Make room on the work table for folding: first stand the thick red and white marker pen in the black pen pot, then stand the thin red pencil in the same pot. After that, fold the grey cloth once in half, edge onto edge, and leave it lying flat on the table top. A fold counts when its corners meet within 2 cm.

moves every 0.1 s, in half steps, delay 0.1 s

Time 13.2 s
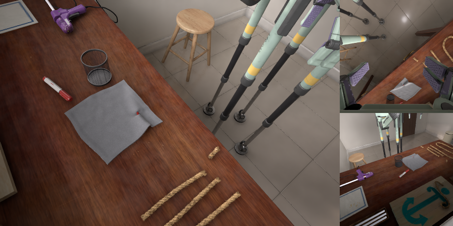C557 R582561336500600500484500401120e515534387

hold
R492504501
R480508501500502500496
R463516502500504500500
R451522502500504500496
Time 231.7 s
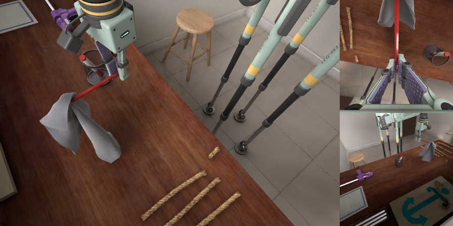C557 R480581325507599507424501565006e498548404

R493518503502492500500
R504526511502492500500e493502517
R511532518502494500500e491496531
R515534523500494500500
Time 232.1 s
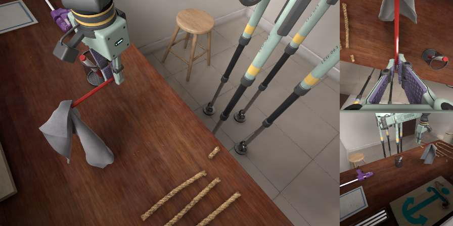C557 R480586326507599509420500560006e497548406

R516534525500494498500
R517532523500494498500
R515530521502492498500
R515528521502492498500
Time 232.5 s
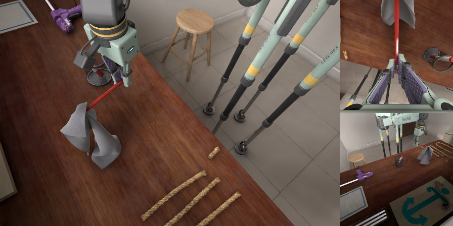C557 R483593332507599510417500556006e494551413

R515528521500494498500
R515528521500492500500
R515528523500492500500
R517528523500494498500
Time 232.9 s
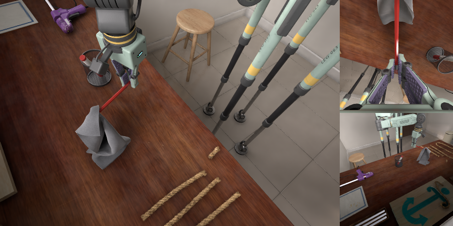C557 R487599336506599511414500551006e492554419

R517528523502494498500
R515526521502492500500
R515526521500492500500
R517528523500492498500
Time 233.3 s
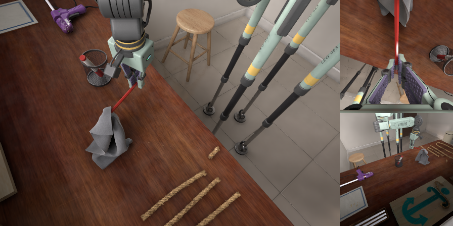C557 R490605341506599512412499547006e490556424

R515528523500494498500
R515528521502494498500
R515528521502494500500
R517528523500492500500
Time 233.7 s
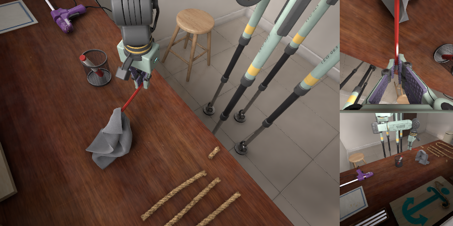C557 R494612346506599514409500542006e489559428

R517528523500492498500
R515528523502492498500
R515528523502492500500
R517526523500494500500
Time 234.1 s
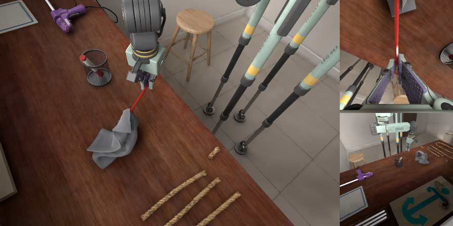C557 R497618351505599515407500536006e488562433

R517526523500494498500
R514528525500492498500
R514526525500492500500
R516524525500492500500
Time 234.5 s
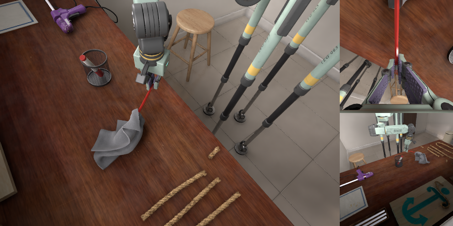C557 R500624356505599515405500531006e488565437

R516524525502490500500
R513522522502492500500
R511518518500494498500
R510514516500494498500
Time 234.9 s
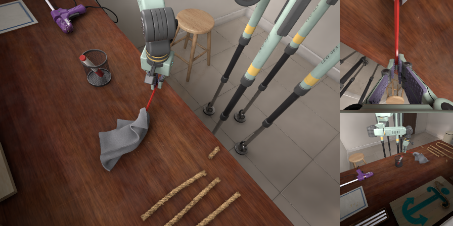C557 R504629361504599516403500525006e488567441

R508510511500496500500
hold
hold
hold
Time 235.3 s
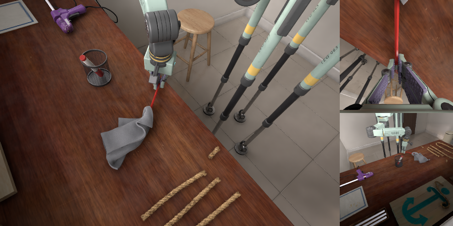C557 R505631363504599516403500523006e488567442

hold
hold
R504500499500504500500
R510500498500508500500
R519502497500512500500
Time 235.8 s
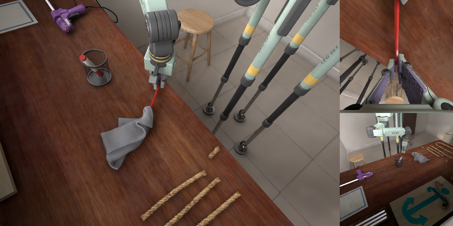C557 R506631363504599516403500526006e488567442

R523502494500518500500
R528502492502522498500
R530502490502526498500
R530504489500526498500
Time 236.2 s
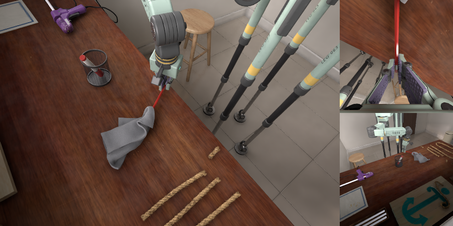C557 R512631361507599516409500541006e487567440

R530504489500526498500
R530504487502528500500
R528502486502526500500
R529504484500526498500
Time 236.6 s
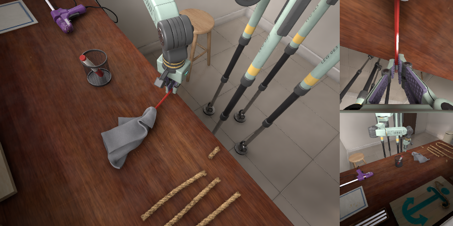C557 R518632358510598515419500558006e487567436

R527504482500526498500
R523504481500524500500
R519504483500520500500
R514504488500516498500
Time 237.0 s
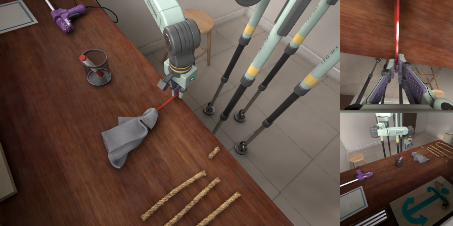C557 R524633354513598513430500572006e487567432

R509502491500512498500
hold
hold
hold
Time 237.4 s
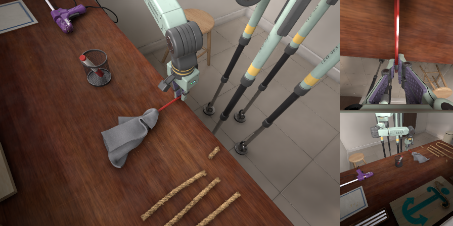C557 R525633353514598512434500575006e488567431

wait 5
R500502500500500500506
hold
hold
hold
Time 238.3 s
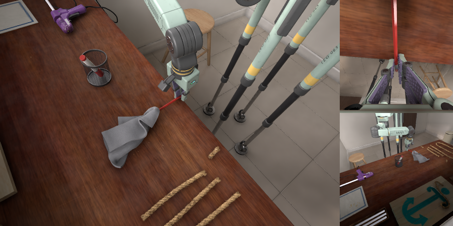C557 R525633353514598512434500575012e487567432

hold
hold
hold
hold
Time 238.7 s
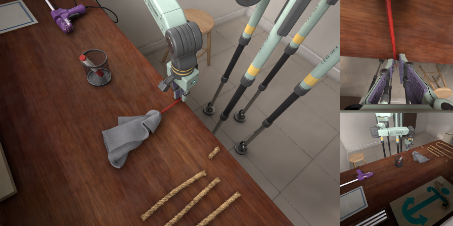C557 R525633353514598512434500575012e487567431

R500496500500500500503
R500490500498500502500
R500482500497500506505
R500472500495500507500
R498470500493504507503
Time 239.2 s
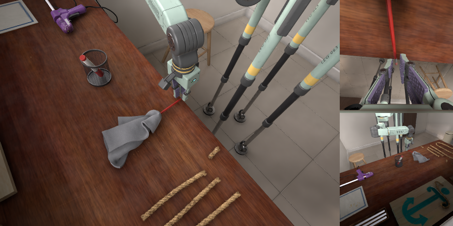C557 R525630353512599510434500575018e488564432

R498476498495512507500
R497482495497520506504
R493484493497526504500e502492502
R489486492499530504505
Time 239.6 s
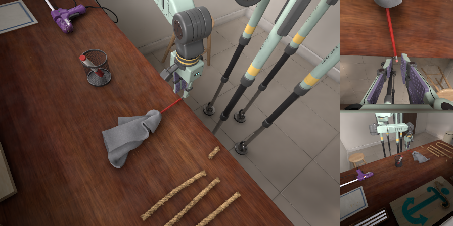C557 R524625353508600505443500582025e488561434

R486490488499530504500
R484490485499530504505
R482490485497530504500
R480490483497530504504
